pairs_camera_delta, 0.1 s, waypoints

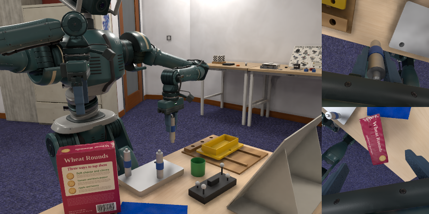R -214 -8 733, 3 97 26, 18 25 -95, 110. L 44 85 1099, 3 96 26, -68 21 -70, 27. Base. Camera 1249, -3 -97 -26

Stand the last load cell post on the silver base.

R: position x=+0 y=+0 z=+0 rotation rx=+0.0 ry=-0.7 rz=-0.2 | L: position x=-50 y=+17 z=-43 rotation rx=-0.1 ry=+0.0 rz=+0.1 grip=-27 | base forward=+0 left=+0 turn_left=+0.0
